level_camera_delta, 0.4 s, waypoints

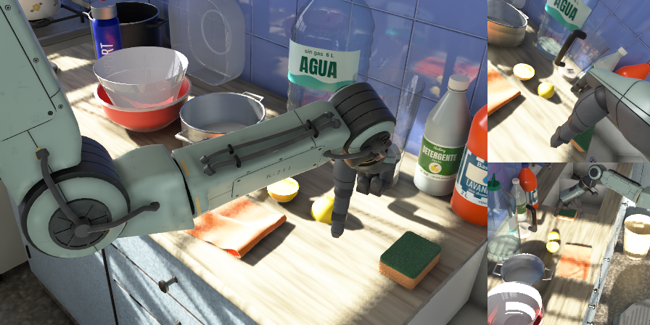R 180 544 698, -1 100 4, 49 -3 87, 79, tips 19 -11 148, 19 122 149, 8 53 90, -13 49 80. Camera 643, 0 55 83, 100 0 0

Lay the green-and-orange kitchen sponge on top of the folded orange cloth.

R581511465496529499499t500500500i500501500m500500500r500500500
